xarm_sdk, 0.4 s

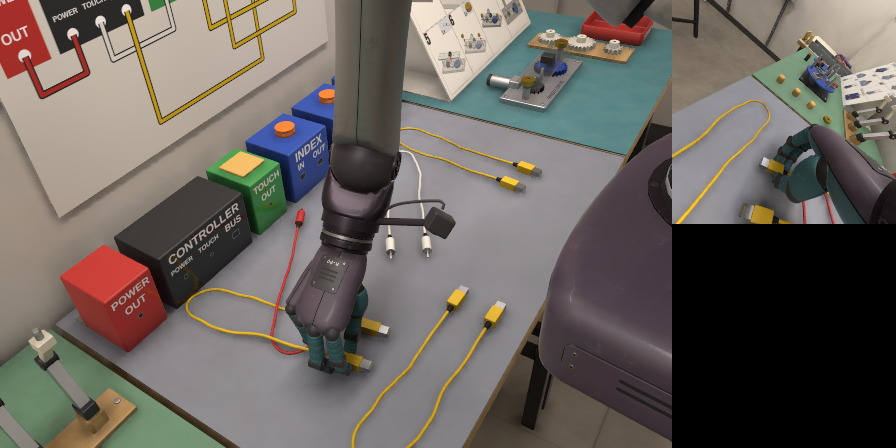R 368 139 814, -3 -1 -100, -19 98 0, 8, tips 15 34 124, 24 58 125, 6 57 125, -9 40 59, -21 40 53. Base. Camera 43 451 1394, 55 -54 -64, -75 -66 -8
arm.set_servo_cartesian([368.5, 139.2, 814.4, -179.9, -1.5, -169.2])
arm.set_gripper_position(71)
arm.move_thumb(15.4, 34.4, 123.8)
arm.move_index(24.4, 58.3, 125.1)
arm.move_middle(5.9, 56.6, 124.8)
arm.move_ring(-9.4, 40.2, 58.6)
arm.move_little(-21.0, 39.5, 53.3)
base.move(0.0, 0.0, 0.0)

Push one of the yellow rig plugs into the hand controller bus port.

arm.set_servo_cartesian([369.1, 139.0, 823.8, -179.8, -1.5, -169.2])
arm.set_gripper_position(0)
arm.move_thumb(17.3, 49.9, 118.5)
arm.move_index(22.6, 49.7, 122.2)
arm.move_middle(6.1, 49.1, 121.3)
arm.move_ring(-10.4, 41.2, 56.6)
arm.move_little(-21.4, 41.4, 51.3)
base.move(-0.2, -0.2, 0.0)
